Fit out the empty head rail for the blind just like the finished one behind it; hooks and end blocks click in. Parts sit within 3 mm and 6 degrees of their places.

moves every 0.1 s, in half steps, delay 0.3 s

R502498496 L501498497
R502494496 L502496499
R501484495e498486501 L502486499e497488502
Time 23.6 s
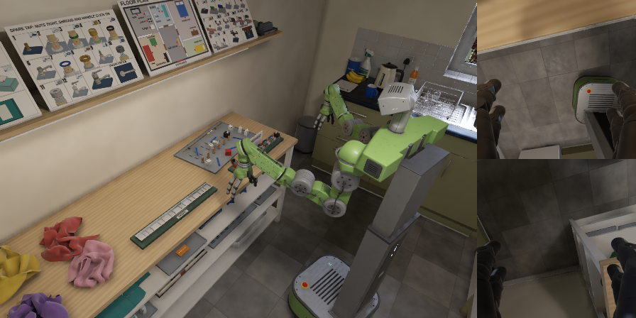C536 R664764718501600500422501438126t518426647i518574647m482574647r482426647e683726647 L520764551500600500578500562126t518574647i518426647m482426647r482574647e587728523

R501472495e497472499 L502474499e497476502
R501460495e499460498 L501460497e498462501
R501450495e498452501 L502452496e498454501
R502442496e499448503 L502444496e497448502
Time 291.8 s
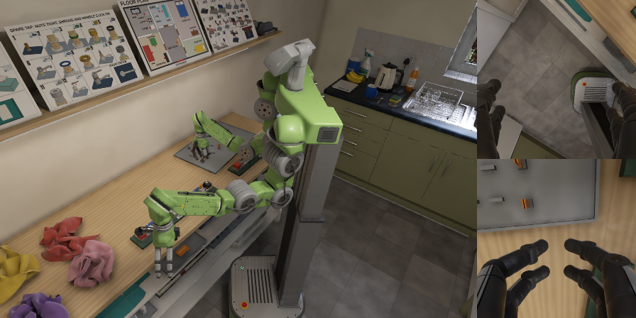C536 R464770624501600499582499443018t518483647i518517647m482517646r482483647e529728587 L452724420500600500497500600126t518574647i518426647m482426647r482574647e513689457

R552500613503496500500
R553502611503496500500
R555504613
R553504611503496500500
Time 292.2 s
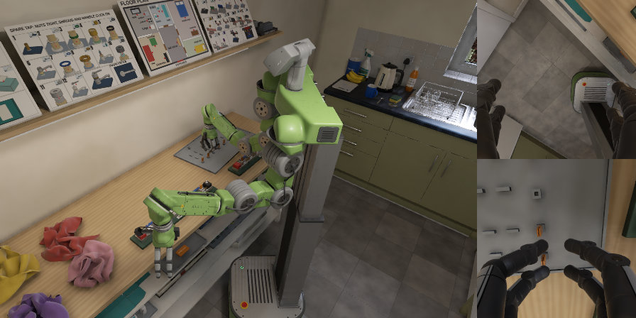C536 R475771648500600499583499444018t518483647i518517647m482517646r482483647e528726595 L452724420500600500497500600126t518574647i518426647m482426647r482574647e513689457

R548506608
R541510601504496502500
R529512579
R520514555
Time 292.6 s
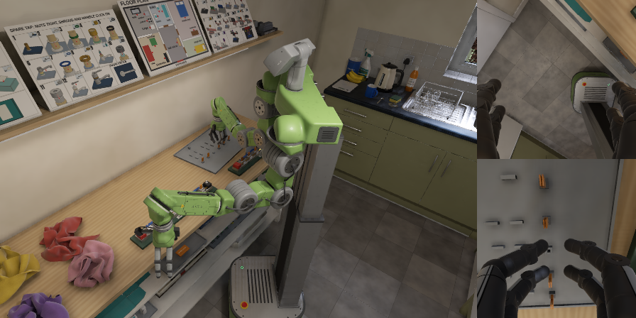C536 R487772672500600499585500447018t518483647i518517647m482517646r482483647e527723607 L452724420500600500497500600126t518574647i518426647m482426647r482574647e513689457

R510514529
R504510507
R501504499
hold
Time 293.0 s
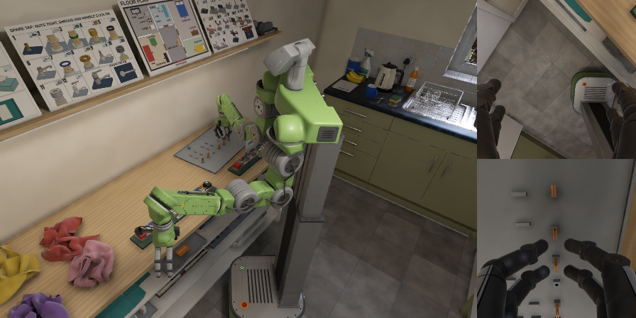C536 R493775688500600500585500448018t518483647i518517647m482517646r482483647e527720618 L452724421500600500497500600126t518574647i518426647m482426647r482574647e513689457

hold
hold
hold
hold
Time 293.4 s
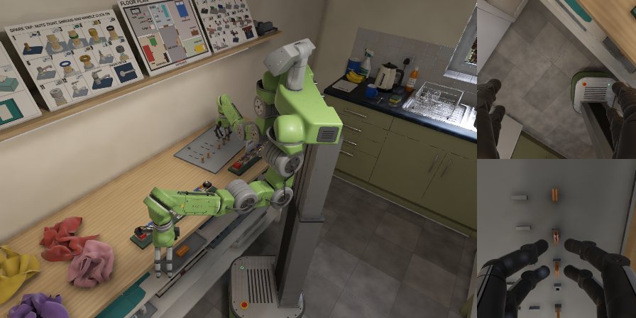C536 R493776688500600501585501448018t518483647i518517647m482517646r482483647e527721619 L452724420500600500497500600126t518574647i518426647m482426647r482574647e513689457

R500498497
hold
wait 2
R501508499
R501518499
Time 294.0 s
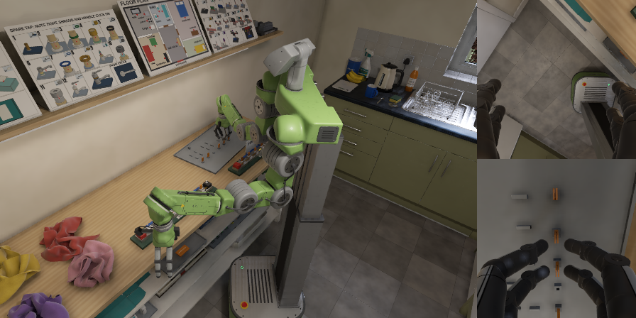C536 R492776688500600501585501448018t518483647i518517647m482517646r482483647e527721619 L452724420500600500497500600126t518574647i518426647m482426647r482574647e513689457

R502526496500502500500e500498497 Le499502499
R502532496
R502528496
R502518496
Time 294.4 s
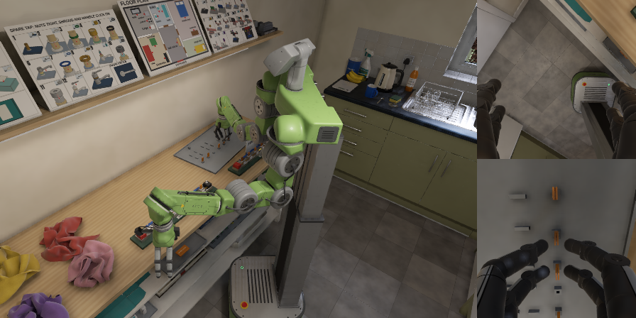C536 R492779688500600501585501448018t518483647i518517647m482517646r482483647e527722619 L452724420500600500497500600126t518574647i518426647m482426647r482574647e513689457

R503508497
R503502497
hold
hold
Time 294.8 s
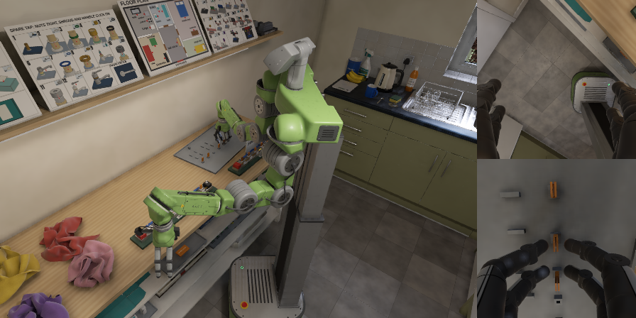C536 R492784687500600501585501447018t518483647i518517647m482517646r482483647e527722618 L452724420500600500497500600126t518574647i518426647m482426647r482574647e513689457

Rt500505500i500494500m500496500r500505500
hold
Rt500505500i500494500m500495500r500505500
Rt500505500i500494500m500495500r500505500
Rt500505500i500494500m500495500r500505500
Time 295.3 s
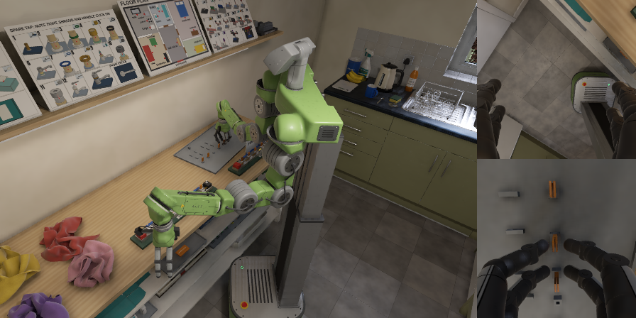C536 R492785687500600501585501447017t518484647i518517647m482516646r482484647e527722618 L452724420500600500497500600126t518574647i518426647m482426647r482574647e513689457

Rt500505500i500494500m500495500r500505500
Rt500500499i500499499m500495500r500505500
Rt500500499m500495500r500505500
Rt500513494i500482491m500486493r500514493
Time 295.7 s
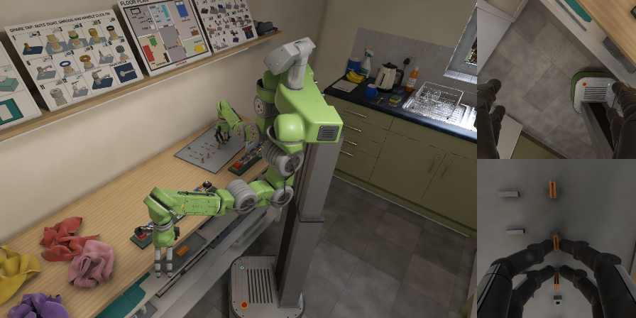C536 R492785687500600501585501447003t518490647i518510648m482510647r482491647e527722618 L452724420500600500497500600126t518574647i518426647m482426647r482574647e513689457

Rt500524488i500467481m500472482r500528481
Rt500531481i500458470m500462471r500538470
Rm500464472
Rr500536473
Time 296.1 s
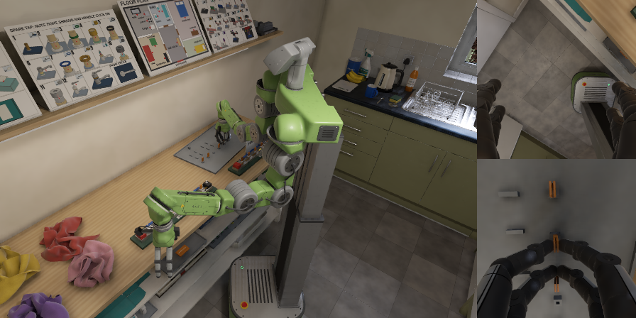C536 R492785687500600501585501447001t518492646i518509647m482506646r482495647e527722618 L452724420500600500497500600126t518574647i518426647m482426647r482574647e513689457

R501494499m500465473
R500490500t500528482
R499480499
R499466496
R496458487
R491456470500502500500
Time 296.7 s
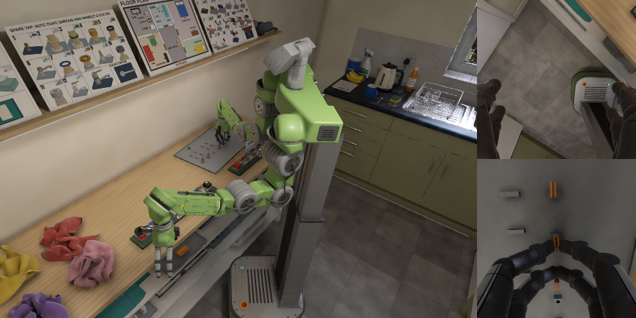C536 R492784687500600501585501447000t518493646i518508646m482505645r482495645e527722618 L452724420500600500497500600126t518574647i518426647m482426647r482574647e513689457

R484464447
R472474425
R463484409499502499500
R456492396
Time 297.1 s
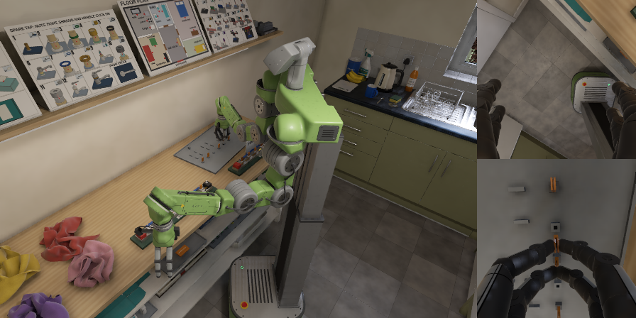C536 R491776684500600502585501447000t518493646i518508646m482505645r482495645e527721615 L452724421500600500497500600126t518574647i518426647m482426647r482574647e513689457

R455496392497504500500
R456498393
R458498392
R457498388499502501500
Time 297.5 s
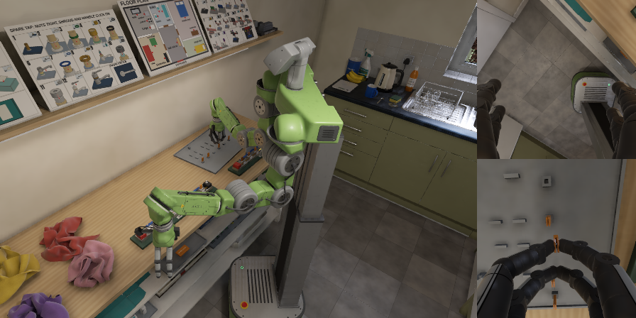C536 R484772669500600502584501446000t518493646i518508646m482505645r482495645e527723604 L452724420500600500497500600126t518574647i518426647m482426647r482574647e513689457

R457498388
R455500392497504500500
R455500392
R455498389
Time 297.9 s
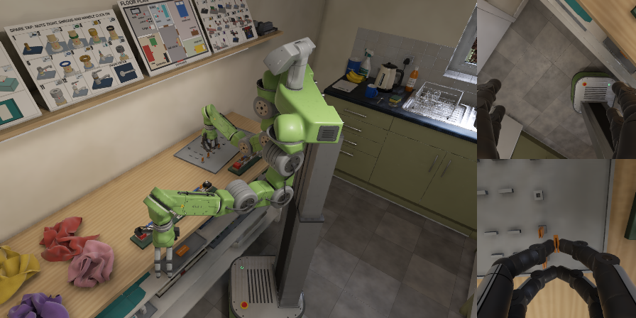C536 R473771643500600502583501444000t518493646i518508646m482505645r482495645e530726593 L452724420500600500497500600126t518574647i518426647m482426647r482574647e513689457

R458496386499502501500
R462496388
R469498390497502500500
R478498387497502500500
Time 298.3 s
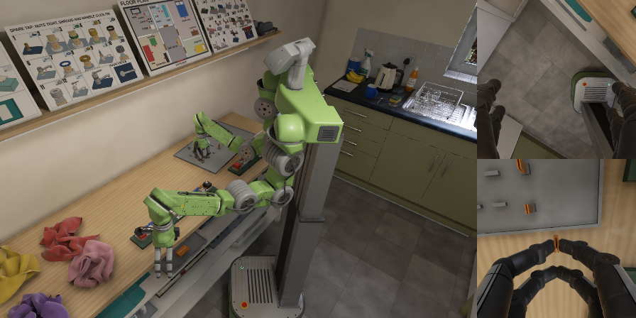C536 R462771619500600502582501443000t518493646i518508646m482505645r482495645e529727586 L452724420500600500497500600126t518574647i518426647m482426647r482574647e513689457

R486498385
R496496381499504501500
R499498378
R499498378497502500500
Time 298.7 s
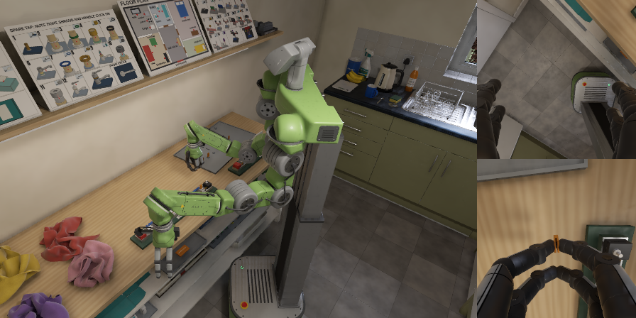C536 R455770595500600502581501441000t518493646i518508646m482505645r482495645e528728581 L452724420500600500497500600126t518574647i518426647m482426647r482574647e513689457

R500502391497502500500
R501508407
R501512431497502500500
R502516458
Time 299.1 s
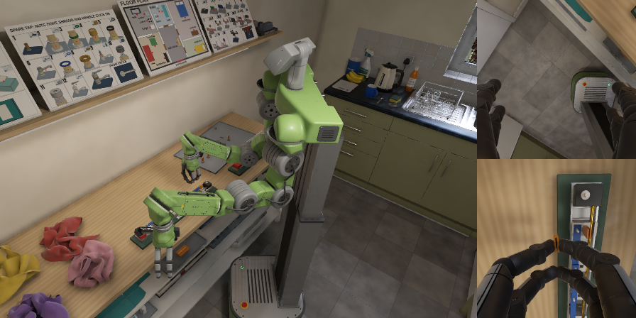C536 R454770569500600502580501440000t518493646i518508646m482505645r482495645e527729576 L452724420500600500497500600126t518574647i518426647m482426647r482574647e513689457

R502516482
R502512496
R501506501
R503502503499500501500
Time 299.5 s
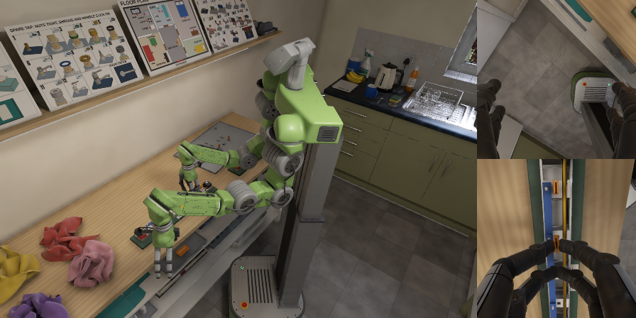C536 R453773553500600502579501439000t518493646i518508646m482505645r482495645e525731572 L452724420500600500497500600126t518574647i518426647m482426647r482574647e513689457

hold
hold
hold
hold
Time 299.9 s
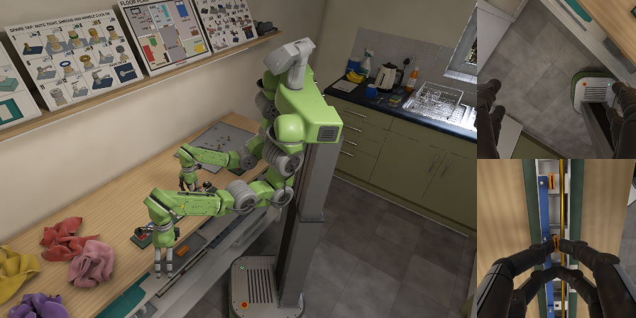C536 R453774552500600501579501438000t518493646i518508646m482505645r482495645e525731572 L452724420500600500497500600126t518574647i518426647m482426647r482574647e513689457

hold
R501500504
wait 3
R501498501499500499500
R498500504496502493500
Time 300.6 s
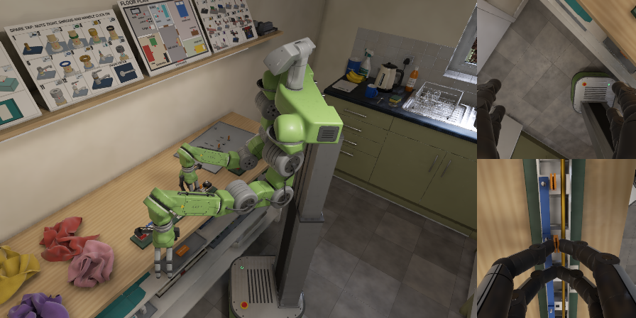C536 R453775553500600501579501438000t518493646i518508646m482505645r482495645e525732572 L452724420500600500497500600126t518574647i518426647m482426647r482574647e513689457

R498502504496502493500
R500504503
R500506500
R500506500
R503506500
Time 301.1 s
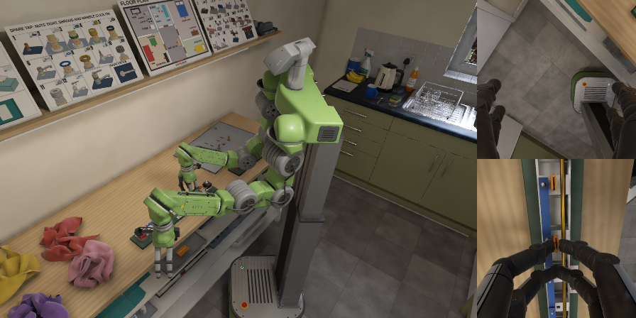C536 R453775553504600499578497438000t518493646i518508646m482505645r482495645e523731572 L452724420500600500497500600126t518574647i518426647m482426647r482574647e513689457

R504508502
R503508503
R501508501
R503506500
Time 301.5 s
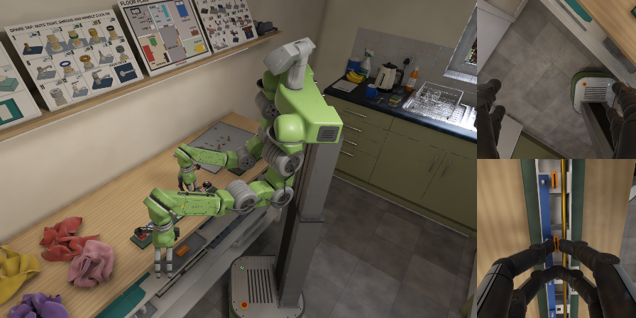C536 R453776553504600499578496438000t518493646i518508646m482505645r482495645e523731572 L452724420500600500497500600126t518574647i518426647m482426647r482574647e513689457

hold
hold
R501500501
hold
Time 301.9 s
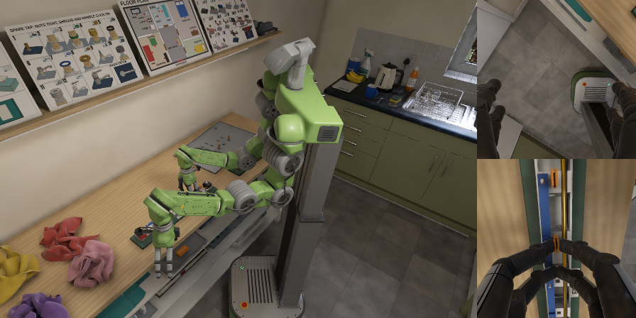C536 R453778553504600499578497438000t518493646i518508646m482505645r482495645e523732572 L452724420500600500497500600126t518574647i518426647m482426647r482574647e513689457

R501500501
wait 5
Rt500521489i499469482m500474484r500527483
Rt500506497i500490496m500491496r500509496
Rt500499500i500501500m500501500r500499500
Rt500499500i500501500m500501500r500499500
Rt500498500i500501500m500501500r500499500
R501500501t500498500i500502500m500501500r500498500
Rt500493500i500506499m500506500r500493500
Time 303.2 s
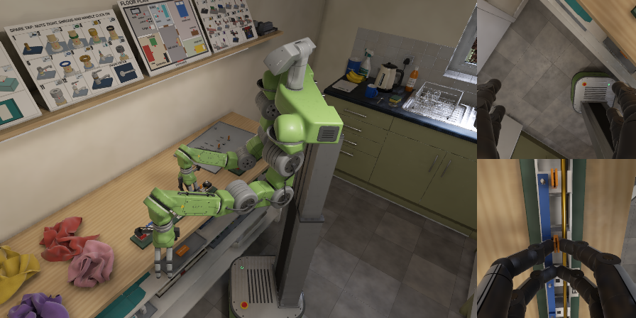C536 R453778553504600499578497438002t518492646i518510647m482507646r482494646e523732572 L452724420500600500497500600126t518574647i518426647m482426647r482574647e513689457

Rt500490500i500508499m500508500r500491500
Rt500488501i500505500
Rt500489502m500505501
Rt500494502m500503501
R503494503t500502501
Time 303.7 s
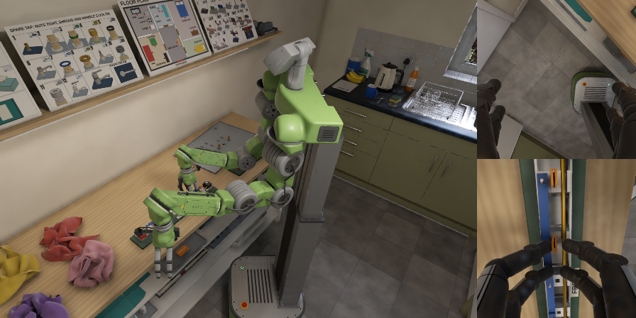C536 R453778553504600499578496438010t518489645i518515646m482511646r482488646e523732572 L452724420500600500497500600126t518574647i518426647m482426647r482574647e513689457

R503488503t500504500
R503476506
R504466513
R504464531
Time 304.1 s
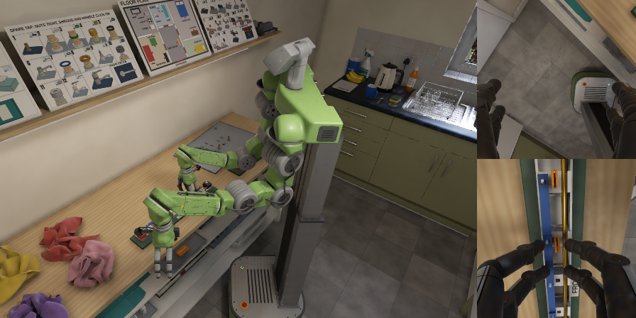C536 R453777553504600499578497438021t518480647i518517647m482516647r482484646e523732572 L452724420500600500497500600126t518574647i518426647m482426647r482574647e513689457

R503470554
R502484579500498500500
R504494602500496500500
R508500615501494501500
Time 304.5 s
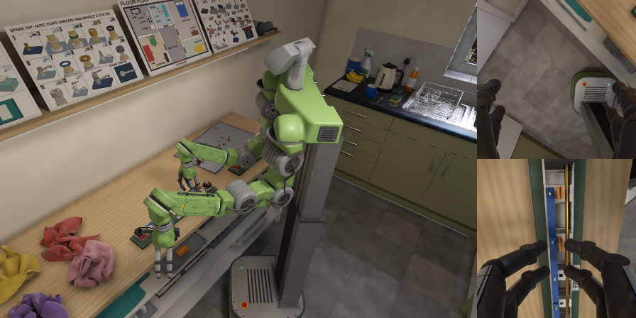C536 R453770558503600499578497438019t518482647i518517647m482516647r482484646e523729573 L452724420500600500497500600126t518574647i518426647m482426647r482574647e513689457

R511502618
R513504618503496500500
R518508620503496500500
R520508620503496503500
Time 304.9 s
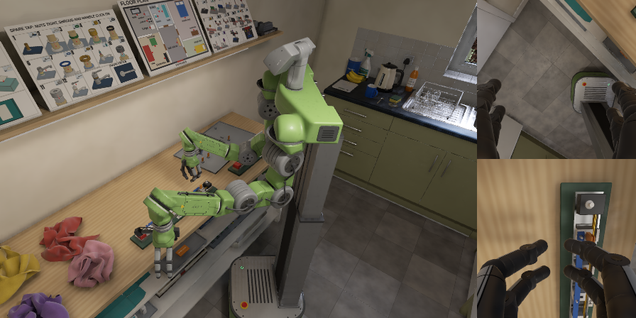C536 R454769579503600498580497440019t518482647i518517647m482516647r482484646e526728578 L452724420500600500497500600126t518574647i518426647m482426647r482574647e513689457

R525506616503496503500
R529504614504496502500
R531504616503496500500
R531504616503496500500
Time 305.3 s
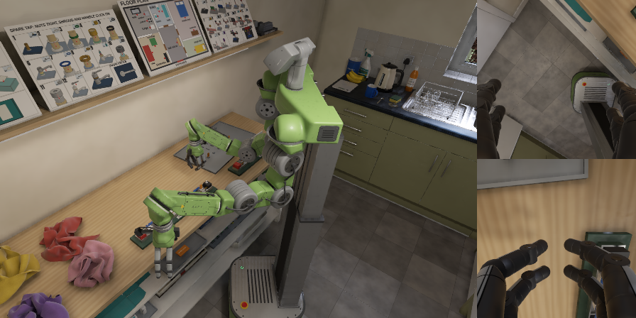C536 R458771605501600499582498442019t518482647i518517647m482516647r482484646e528727583 L452724420500600500497500600126t518574647i518426647m482426647r482574647e513689457

R528502613503496503500e490484534 Le497502500
R524504606503496503500
R522508591504496502500
R517514569503496500500
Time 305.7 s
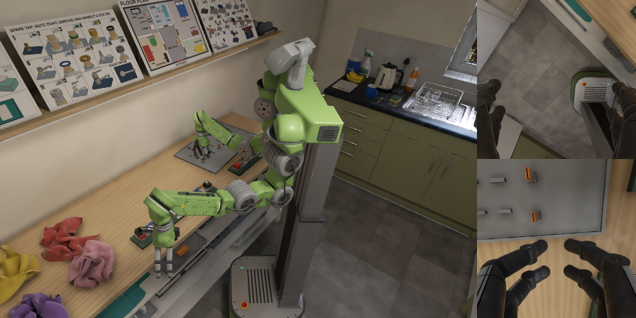C536 R464772626501600499583499445019t518482647i518517647m482516647r482484646e528726589 L452724420500600500497500600126t518574647i518426647m482426647r482574647e513689457

R512514546
R508512523
R501508507
R501504501
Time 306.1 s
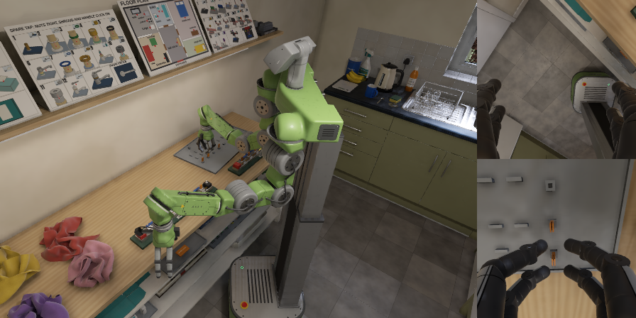C536 R469774647500600500585500447019t518482647i518517647m482516647r482484646e525724596 L452724420500600500497500600126t518574647i518426647m482426647r482574647e513689457

hold
hold
hold
hold
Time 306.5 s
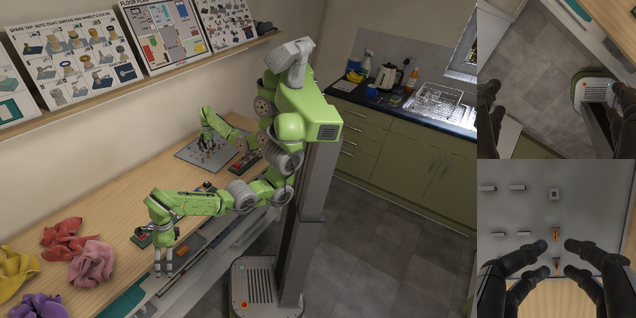C536 R469776649500600501585500447019t518482647i518517647m482516647r482484646e525725598 L452724420500600500497500600126t518574647i518426647m482426647r482574647e513689457

hold
R501498499
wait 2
R501500499e499514501
R501508499e499516499
R500518497500498500500e500512497
R500530500e501508499
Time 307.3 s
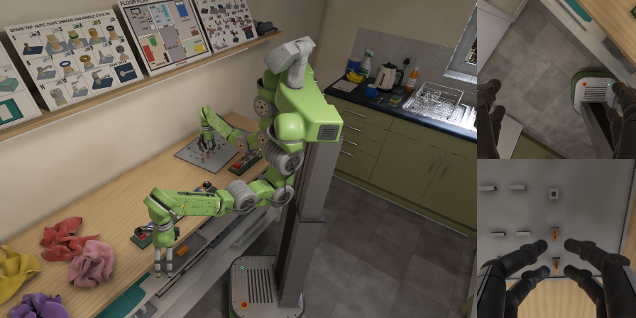C536 R469776649500600501585500447019t518482647i518517647m482516647r482484646e525725598 L452724420500600500497500600126t518574647i518426647m482426647r482574647e513689457

R500538500500498500500
R501530501501498501500
R503520500
R503510500
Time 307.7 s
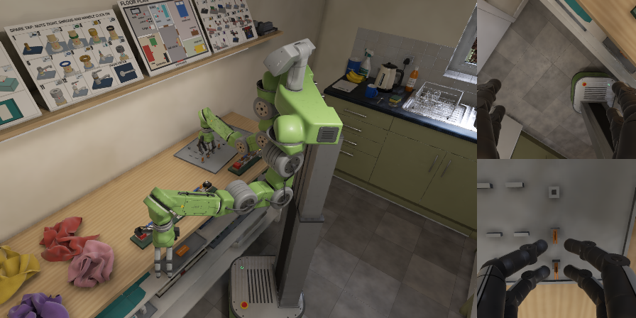C536 R469780649500600501585500448019t518482647i518517647m482516647r482484646e525728597 L452724420500600500497500600126t518574647i518426647m482426647r482574647e513689457

hold
hold
hold
Rt500503500i500497500m500497500r500502501
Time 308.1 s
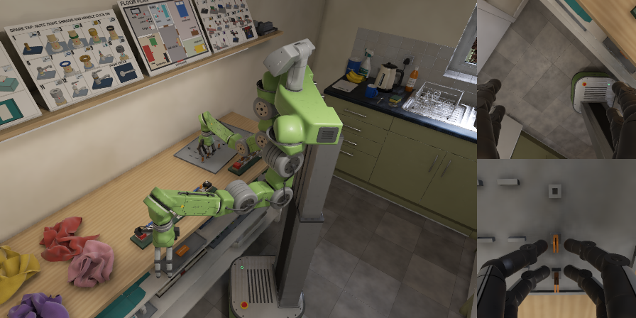C536 R469785649500600501586501449019t518482647i518517647m482516647r482484646e526729597 L452724420500600500497500600126t518574647i518426647m482426647r482574647e513689457

Rt500505500i500494500m500495500r500504501
Rt500505500m500494500r500504500
Rt500505500i500494500m500494500r500506500
Rt500505500i500494500m500494500r500506500
Rt500505500i500494500m500494500r500506500
Rt500505500i500494500m500494500r500506500
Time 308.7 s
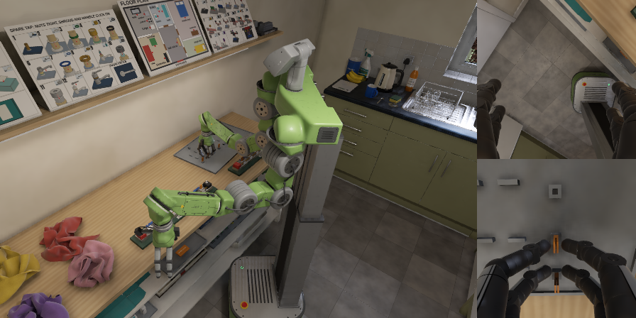C536 R469785649500600501586501449010t518487647i518513647m482513647r482486647e526729597 L452724420500600500497500600126t518574647i518426647m482426647r482574647e513689457

Rt500506497i500490495m500492496r500509496
Rt500517490i500475485m500477486r500523486
Rt500526483i500462472m500465474r500535474
Rt500529481i500461470m500463471r500537471
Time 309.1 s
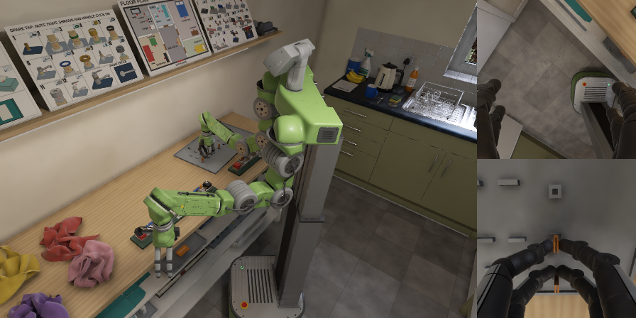C536 R469785649500600501586501449003t518490647i518509648m482507647r482492647e526729597 L452724420500600500497500600126t518574647i518426647m482426647r482574647e513689457

Ri500461471m500463472r500537472
Rr500536473
Rt501527483
hold
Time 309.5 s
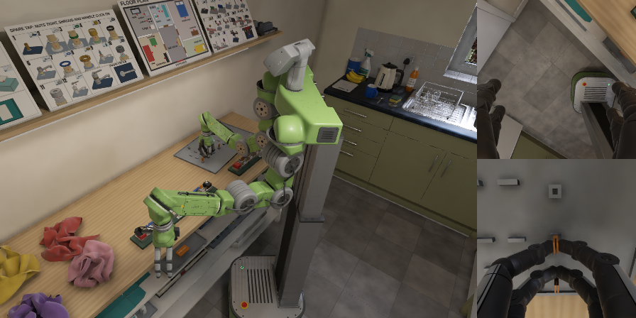C536 R469785649500600501586501449000t518492646i518507646m482504645r482495645e526729597 L452724420500600500497500600126t518574647i518426647m482426647r482574647e513689457

hold
R501492501
R500482500
R501468499
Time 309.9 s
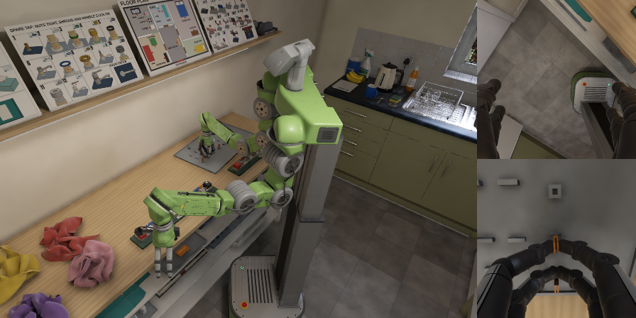C536 R469785649500600501586501449000t519492646i518507646m482504645r482495645e526729597 L452724420500600500497500600126t518574647i518426647m482426647r482574647e513689457

R499460493
R494458473
R489460447
R485472419499502499500
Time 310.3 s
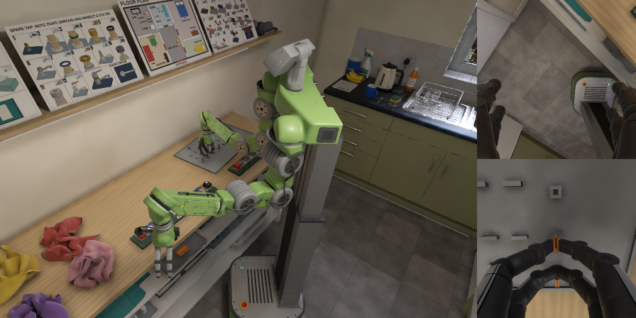C536 R468781649500600501586501449000t519492646i518507646m482504645r482495645e526728597 L452724420500600500497500600126t518574647i518426647m482426647r482574647e513689457

R479484397499504499500
R471490386500504500500
R467494381499504501500
R468494383497504500500
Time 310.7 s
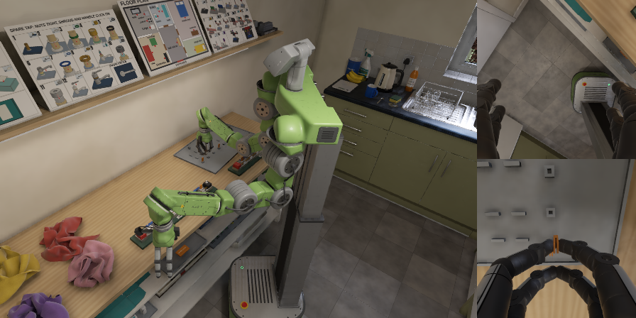C536 R466774638500600502586501448000t519492646i518507646m482504645r482495645e527727593 L452724420500600500497500600126t518574647i518426647m482426647r482574647e513689457

R471492383497504500500
R474492380497504500500
R477494380497504500500
R475494379497504500500
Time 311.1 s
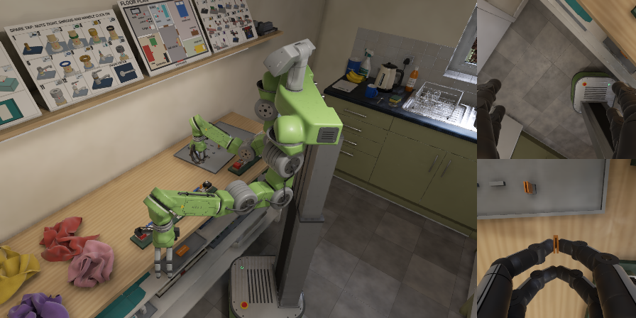C536 R460772616500600502584502446000t519492646i518507646m482504645r482495645e528728585 L452724420500600500497500600126t518574647i518426647m482426647r482574647e513689457

R475496379499506501500
R475498376
R477498374497504500500
R477498377497504500500
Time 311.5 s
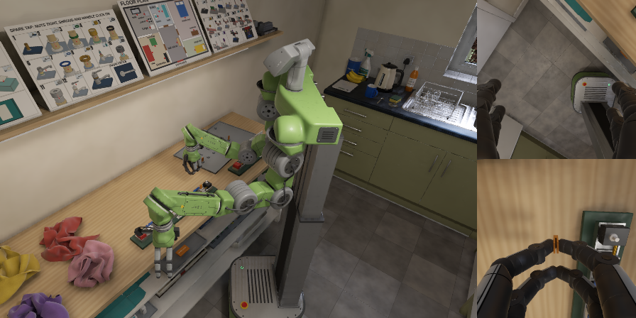C536 R453770587500600502582501443000t519492646i518507646m482504645r482495645e526728580 L452724420500600500497500600126t518574647i518426647m482426647r482574647e513689457

R477498380497504500500
R478502393497504500500
R483508410t499527483i501461471
R487512439497502503500i501461471
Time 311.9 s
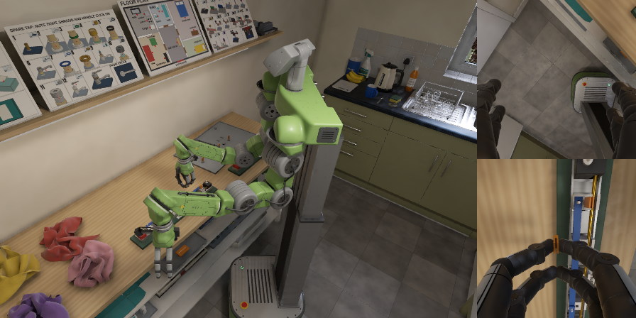C536 R447770560500600502580501440000t519492646i518507646m482504645r482495645e520728573 L452724420500600500497500600126t518574647i518426647m482426647r482574647e513689457

R494516464i501461471
R498514486i501461471
R501508499i501461471
R501504504i501461471
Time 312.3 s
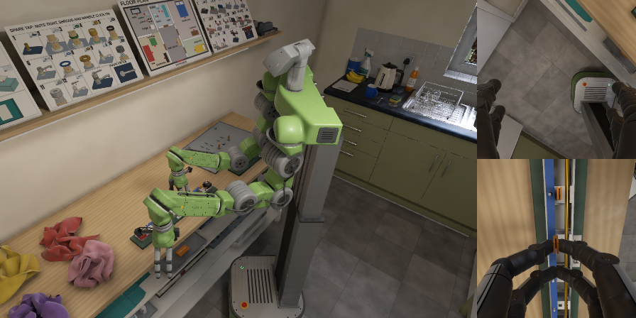C536 R443772541500600502579501439000t518492646i518507646m482504645r482495645e513728566 L452724420500600500497500600126t518574647i518426647m482426647r482574647e513689457

Ri501461471
Ri501460471
R501498501i501460471
Ri501460471
